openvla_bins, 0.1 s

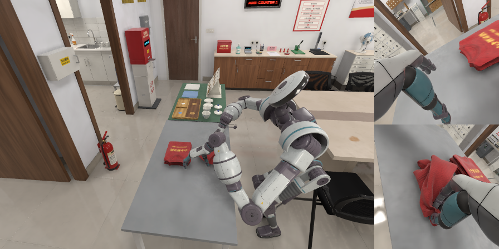R 251 182 1620, 7 81 58, -81 39 -44, 13, tips 22 42 153, 29 74 153, 6 77 154. L 63 260 1255, 2 83 55, 100 -2 -1, 119, tips 21 14 152, 30 -130 154, 6 -130 154. Base. Camera 1075, -2 -83 -55

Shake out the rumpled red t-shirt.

128 128 128 128 128 128 0 128 130 127 128 126 128 128 127 128 128 128 128 128 128 128 255 128 128 128 128 128 128 128 128 128 128 128 128
